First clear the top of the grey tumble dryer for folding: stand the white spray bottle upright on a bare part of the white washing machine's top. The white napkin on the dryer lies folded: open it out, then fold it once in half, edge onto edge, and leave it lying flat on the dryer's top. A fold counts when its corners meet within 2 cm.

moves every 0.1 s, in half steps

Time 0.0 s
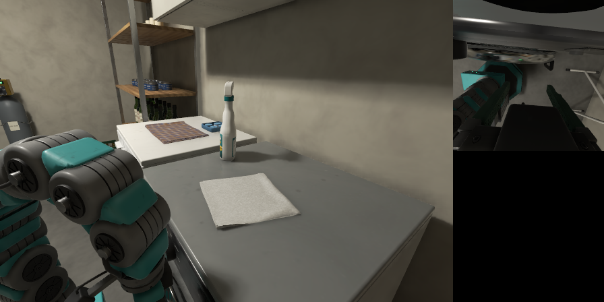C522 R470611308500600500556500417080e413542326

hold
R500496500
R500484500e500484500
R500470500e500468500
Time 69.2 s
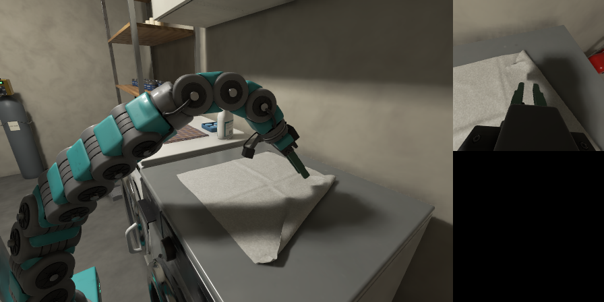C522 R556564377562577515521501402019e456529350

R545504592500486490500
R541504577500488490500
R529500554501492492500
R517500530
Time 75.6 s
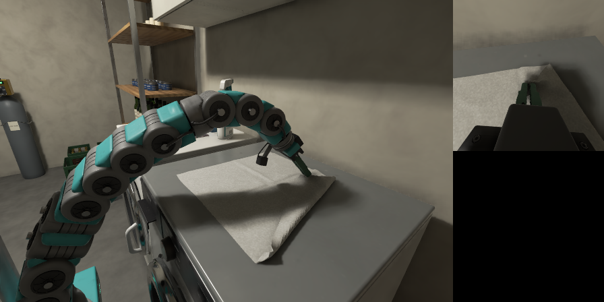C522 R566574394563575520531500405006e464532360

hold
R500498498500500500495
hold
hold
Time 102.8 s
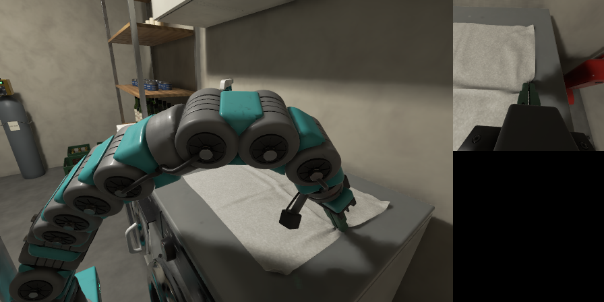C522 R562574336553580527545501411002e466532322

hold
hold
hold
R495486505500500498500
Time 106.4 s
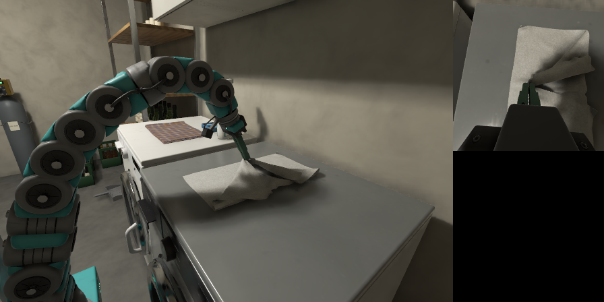C522 R519567407540588524551500414002e438517362

hold
hold
hold
hold
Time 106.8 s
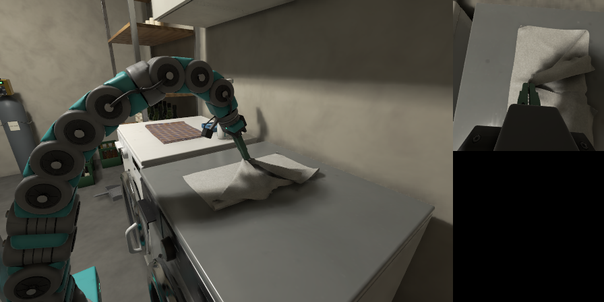C522 R519567407540588524551500414002e438517362

R499498496
R501500496
hold
R500498498
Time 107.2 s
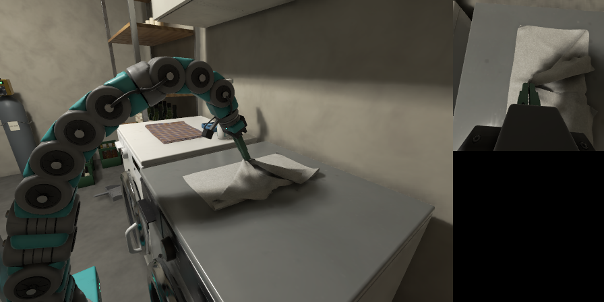C522 R519567407540588524551500414002e438518362

hold
hold
hold
R493512509499500504500
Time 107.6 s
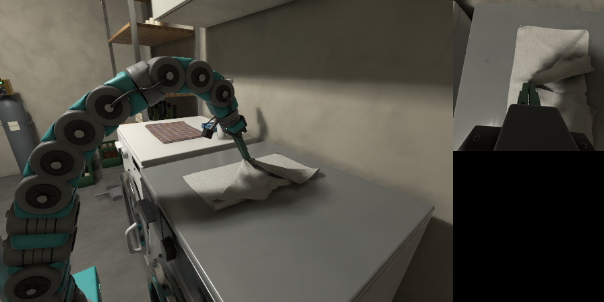C522 R519567407540589524551500414002e438517362

R487524520497500507500
R484528525495500507500
R485524521497500507500
R492516511499500504500
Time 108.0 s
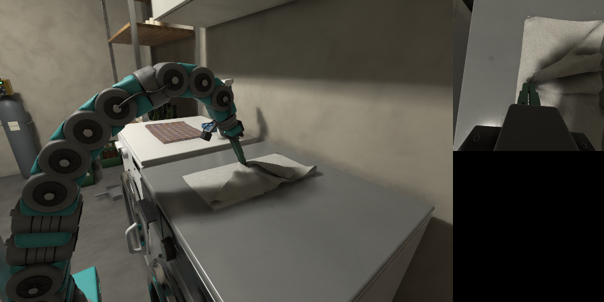C522 R516573412536591521551500414002e439519367

R496506503
hold
hold
hold
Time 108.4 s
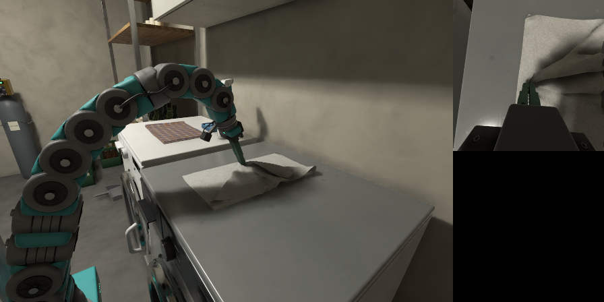C522 R516574412535591521551500414002e439519367

R500498498500500500518
hold
hold
hold
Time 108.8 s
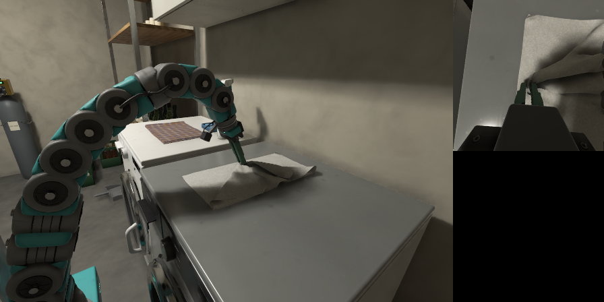C522 R516574412535591521551500414010e439519368

hold
hold
R499494496
R501470492504500497500
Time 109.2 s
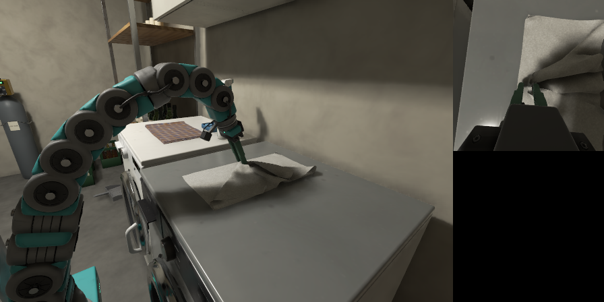C522 R516572412536591521551500414020e439519367

R508444485507500491500
R521440464508506485500
R535450442509512482500
R549468425508520485500
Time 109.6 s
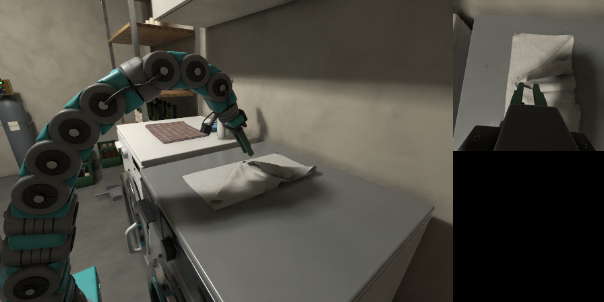C522 R522561403547585524546500411020e437516361

R559484416504526489500
R561492413503528493500
R557494414501528496503
R545494428501524496500
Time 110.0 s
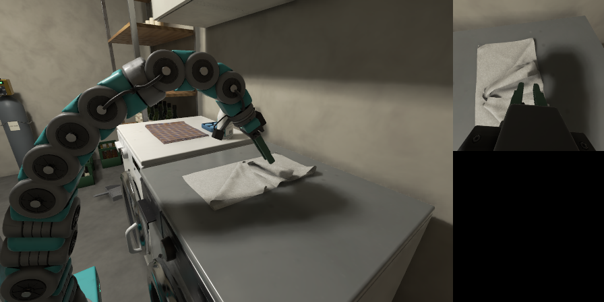C522 R534560387553583516529500404020e441517355

R534496448501518496500
R520496471499510496500
R508498487
hold
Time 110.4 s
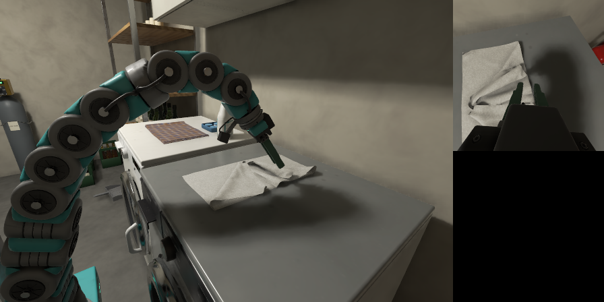C522 R539559379556582512521500402023e443517354

hold
R498498500
hold
hold
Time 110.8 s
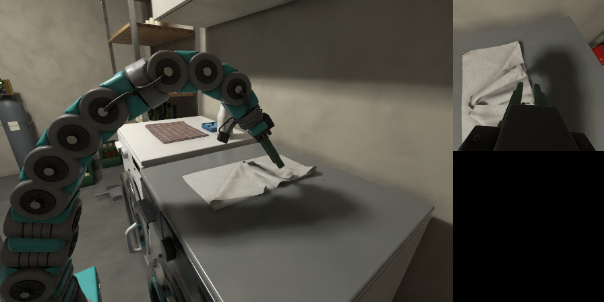C522 R539559379556582512521500402023e443517354

hold
R511508506500512500500
R524520512500524500503
R535528519500530502500
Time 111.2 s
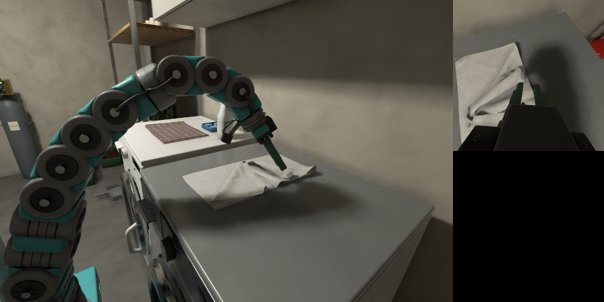C522 R541562381557582507512500401023e445519358

R537528518500534502500
R533530517500532500500
R529530514500526500500
R515528506502516500500
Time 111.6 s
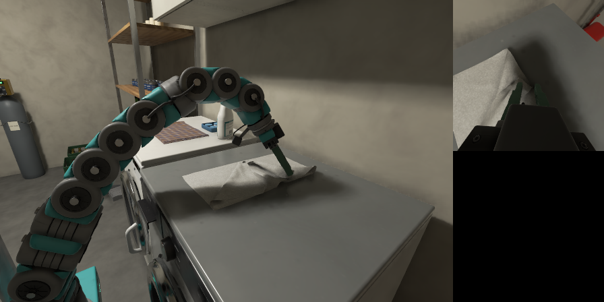C522 R549569385556583493487500401026e455526369

R506534501
R498520498500502498500
hold
R498498498500500500500
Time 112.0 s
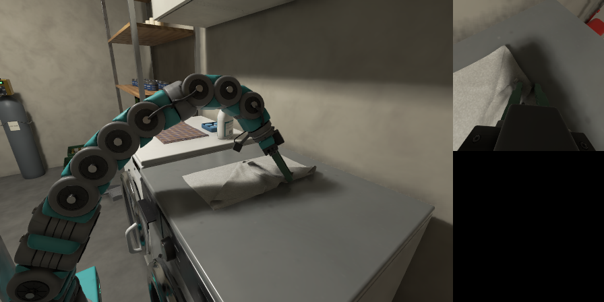C522 R550573385556582492486500401026e454527370

hold
R500500498500500500492
hold
R500498498
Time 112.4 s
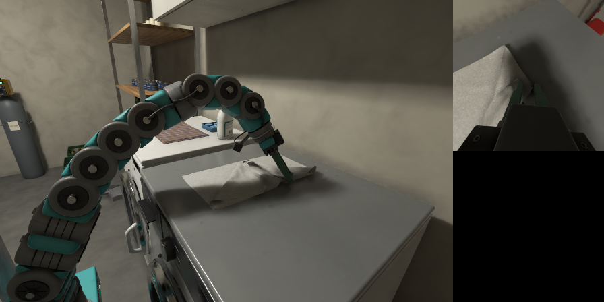C522 R550573385556582492486500401019e455527370

hold
hold
hold
R498498498500500500494
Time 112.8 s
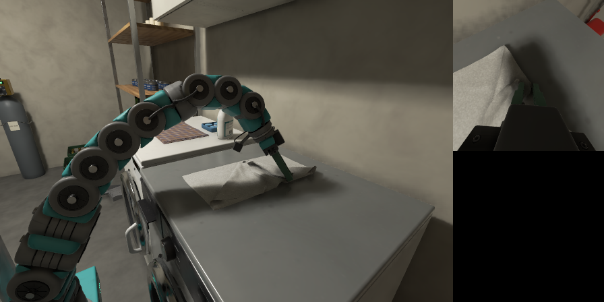C522 R550573385556582492486500401014e455527370

hold
hold
hold
R500498498500500500496
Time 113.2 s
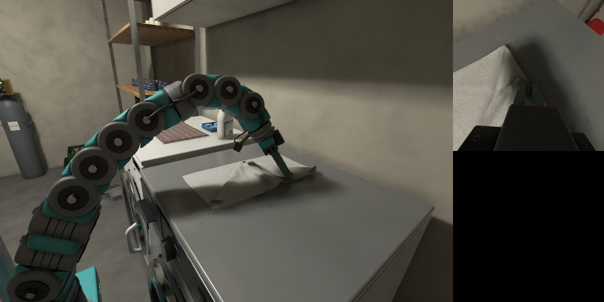C522 R550573385556582492486500401012e454527370

hold
hold
hold
R500498498500500500495
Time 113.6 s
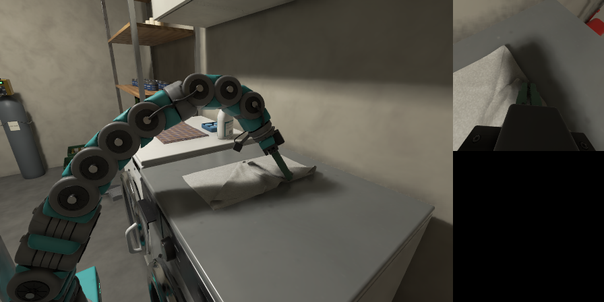C522 R550573385556582492486500401006e455527370

hold
hold
hold
hold
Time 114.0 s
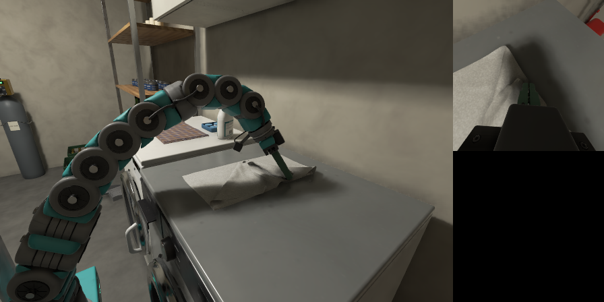C522 R550573385556583491486499401002e455527370

hold
R499484508501496496500
R501468516500494490500
R501464516498492488500
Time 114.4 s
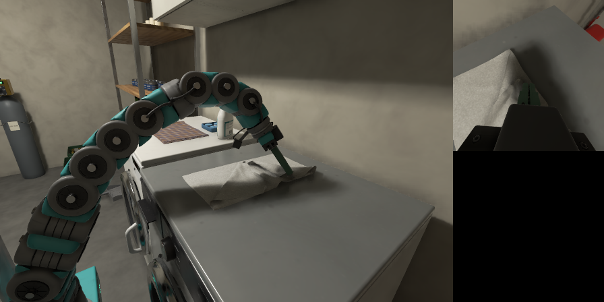C522 R550570387559581493488500401002e453526370

R502470512498494488500
R501480506
R498490502502498498500
R500496500
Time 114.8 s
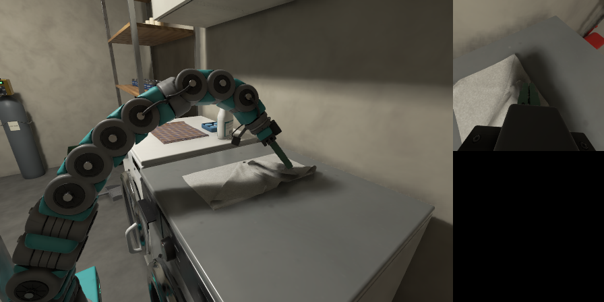C522 R550566389563577494491500400002e451526371

hold
hold
hold
R499478518501492494500
